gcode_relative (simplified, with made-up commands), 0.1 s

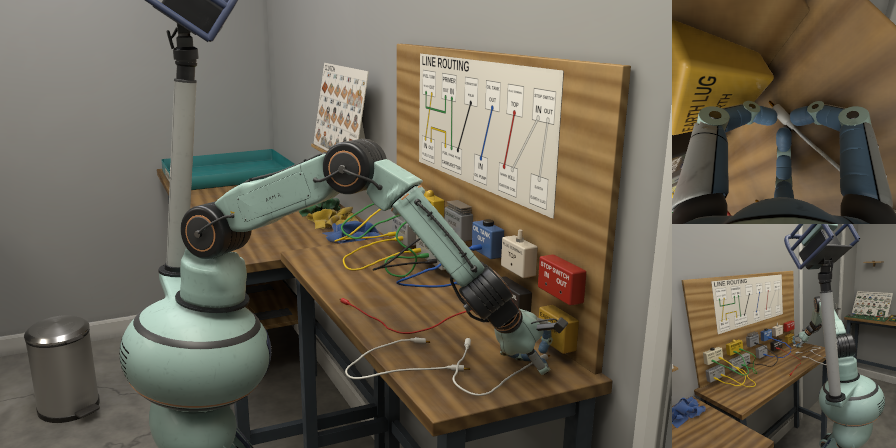R 543 -416 10, 64 17 -75, -73 -18 -66, 18, tips 0 -17 133, 14 8 133, -15 8 133. Base. Camera -290 -1508 714, 33 90 -29, 94 -35 -2

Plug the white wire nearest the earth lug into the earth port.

G91 G1 X1.1 Y0.7 Z-0.5 A0.0 B0.0 C0.0 S17.7
